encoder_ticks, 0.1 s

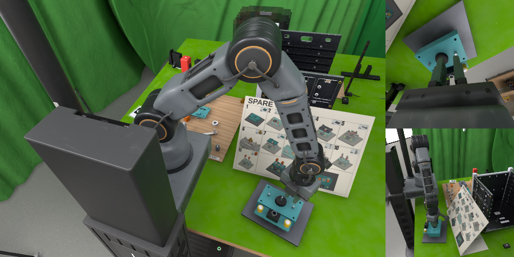R joints 83 41 115 0 23 -54, 107 -401 125, 0 0 -100, -49 -87 0, 18. Torso joints 592. Base. Camera -363 -300 851, 63 31 -71, 37 -93 -7
2996,2520,3354,2049,2315,1436,18,592,0,0,2048

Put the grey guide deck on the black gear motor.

2940,2431,3419,2050,2346,1526,58,592,0,0,2048
